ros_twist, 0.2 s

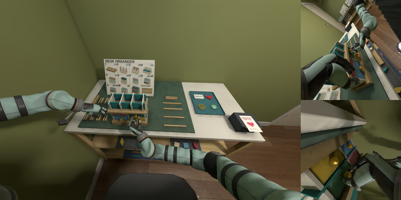R 455 109 914, 98 -2 21, 2 100 0, 7, tips 12 26 104, 13 53 105, 5 38 53. L 417 291 978, 17 0 -99, -30 95 -5, 20, tips 12 -23 105, 18 -56 105, 4 -56 105. Base. Camera 109 5 1436, 69 3 -72, 4 -100 0

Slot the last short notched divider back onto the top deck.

right_twist: {linear: {x: 0.009, y: 0.000, z: -0.001}, angular: {x: 0.00, y: 0.00, z: 0.00}}
right_gripper: {position: 0.000}
right_thumb: {thumb_x: 0.000, thumb_y: 0.000, thumb_z: 0.000}
right_index: {index_x: 0.000, index_y: 0.000, index_z: 0.000}
right_middle: {middle_x: 0.000, middle_y: 0.000, middle_z: 0.000}
left_twist: {linear: {x: 0.000, y: 0.000, z: 0.000}, angular: {x: 0.00, y: 0.00, z: 0.00}}
left_gripper: {position: 0.020}
left_thumb: {thumb_x: 0.000, thumb_y: 0.000, thumb_z: 0.000}
left_index: {index_x: 0.000, index_y: 0.000, index_z: 0.000}
left_middle: {middle_x: 0.000, middle_y: 0.000, middle_z: 0.000}
cmd_vel: {linear: {x: 0.000, y: 0.000}, angular: {z: 0.00}}
